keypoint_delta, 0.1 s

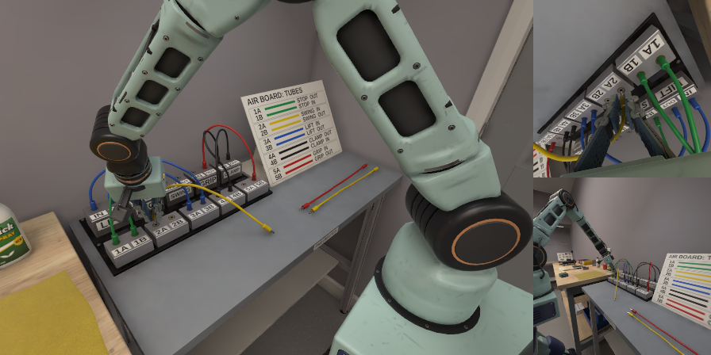R -248 431 529, -10 89 43, -97 1 -24, 11. Base. Camera 518, 2 52 85, 100 -4 0

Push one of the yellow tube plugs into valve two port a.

R501505500489500498510500503 B500500500
